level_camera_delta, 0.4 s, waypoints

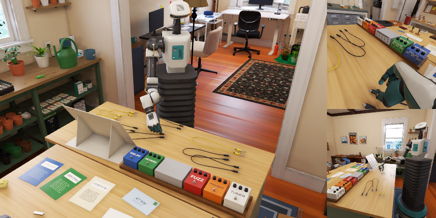R -17 996 1523, 42 91 1, 2 0 -100, 5, tips 16 32 123, 16 60 124, 6 44 73, -10 40 65, -22 39 58. Base. Camera 1051, 0 48 88, 100 0 0

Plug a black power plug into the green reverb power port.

R503506501500500500509t499494502i499507502m500500501r500500501l500500501 B500500500
